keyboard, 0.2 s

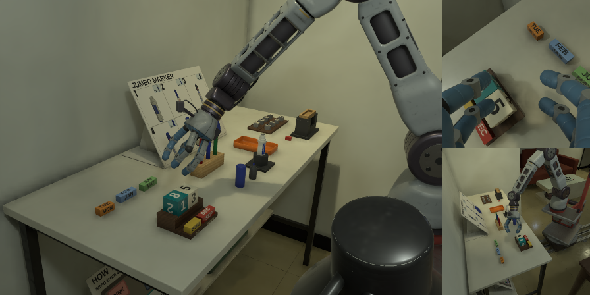R -95 405 893, -53 78 -35, -41 13 90, 55, tips 18 -36 146, 18 35 147, -18 35 147, -18 -35 147. Base. Camera 536, 2 37 93, 100 -5 0

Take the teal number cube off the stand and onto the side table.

> d6 f4 s9 i1 q8 j1
